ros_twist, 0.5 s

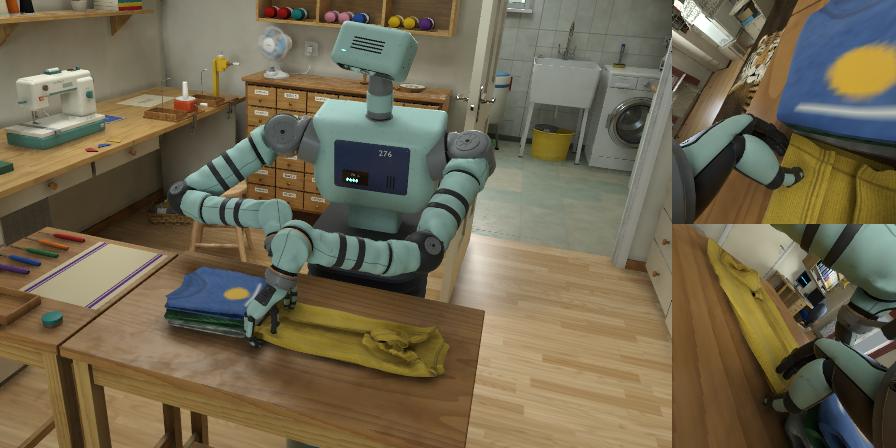R 412 -109 17, 18 10 -98, 86 46 21, 30, tips 12 17 105, 18 59 106, 3 61 105. L 548 -110 16, -18 11 -98, -83 52 21, 28, tips 13 -20 104, 18 -60 105, 3 -60 105. Base. Camera 1459 248 689, -89 -22 -40, -26 96 5

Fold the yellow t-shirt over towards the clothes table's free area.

right_twist: {linear: {x: 0.004, y: 0.003, z: -0.003}, angular: {x: 0.00, y: 0.00, z: 0.00}}
right_gripper: {position: 0.012}
right_thumb: {thumb_x: 0.000, thumb_y: 0.013, thumb_z: 0.000}
right_index: {index_x: 0.000, index_y: -0.024, index_z: -0.002}
right_middle: {middle_x: 0.000, middle_y: -0.017, middle_z: 0.000}
left_twist: {linear: {x: -0.005, y: 0.003, z: -0.002}, angular: {x: 0.00, y: 0.00, z: 0.00}}
left_gripper: {position: 0.013}
left_thumb: {thumb_x: 0.000, thumb_y: -0.010, thumb_z: 0.001}
left_index: {index_x: 0.000, index_y: 0.013, index_z: 0.000}
left_middle: {middle_x: 0.000, middle_y: 0.017, middle_z: 0.000}
cmd_vel: {linear: {x: 0.000, y: 0.000}, angular: {z: 0.000}}
